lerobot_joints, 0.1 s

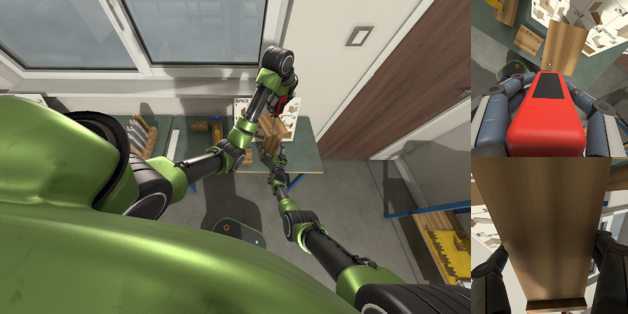R joints -23 18 34 -149 -43 67, 663 35 131, 73 68 2, -68 73 0, 116, tips 0 -69 146, 12 64 147, -12 64 147. L joints -13 39 99 16 -100 161, 646 61 441, 0 3 -100, 77 -64 -2, 35, tips 0 25 144, 12 -27 146, -12 -26 146. Torso joints 709. Base. Camera 91 25 956, 43 19 -88, 40 -92 0
{"right_j1.pos": -23.0, "right_j2.pos": 18.3, "right_j3.pos": 34.0, "right_j4.pos": -149.3, "right_j5.pos": -42.8, "right_j6.pos": 66.8, "right_grip.pos": 92, "right_thumb_x.pos": 0.0, "right_thumb_y.pos": -68.9, "right_thumb_z.pos": 145.9, "right_index_x.pos": 11.5, "right_index_y.pos": 64.2, "right_index_z.pos": 147.1, "right_middle_x.pos": -11.5, "right_middle_y.pos": 64.3, "right_middle_z.pos": 147.1, "left_j1.pos": -13.3, "left_j2.pos": 38.6, "left_j3.pos": 98.5, "left_j4.pos": 15.8, "left_j5.pos": -100.3, "left_j6.pos": 161.0, "left_grip.pos": 28, "left_thumb_x.pos": 0.0, "left_thumb_y.pos": 25.4, "left_thumb_z.pos": 144.4, "left_index_x.pos": 11.5, "left_index_y.pos": -27.2, "left_index_z.pos": 146.0, "left_middle_x.pos": -11.5, "left_middle_y.pos": -26.0, "left_middle_z.pos": 146.1, "t1.pos": 708.7, "forward.pos": 0.0, "left.pos": 0.0, "turn_left.pos": 0.0}

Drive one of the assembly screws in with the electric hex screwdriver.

{"right_j1.pos": -22.9, "right_j2.pos": 18.8, "right_j3.pos": 33.2, "right_j4.pos": -149.4, "right_j5.pos": -42.9, "right_j6.pos": 67.1, "right_grip.pos": 80, "right_thumb_x.pos": 0.0, "right_thumb_y.pos": -29.4, "right_thumb_z.pos": 150.0, "right_index_x.pos": 11.5, "right_index_y.pos": 21.7, "right_index_z.pos": 147.9, "right_middle_x.pos": -11.5, "right_middle_y.pos": 21.8, "right_middle_z.pos": 147.9, "left_j1.pos": -13.2, "left_j2.pos": 37.9, "left_j3.pos": 97.7, "left_j4.pos": 15.8, "left_j5.pos": -99.4, "left_j6.pos": 160.6, "left_grip.pos": 16, "left_thumb_x.pos": 0.0, "left_thumb_y.pos": -10.7, "left_thumb_z.pos": 126.4, "left_index_x.pos": 11.5, "left_index_y.pos": 5.6, "left_index_z.pos": 133.2, "left_middle_x.pos": -11.5, "left_middle_y.pos": 7.2, "left_middle_z.pos": 132.0, "t1.pos": 708.0, "forward.pos": -0.1, "left.pos": -0.1, "turn_left.pos": 0.0}
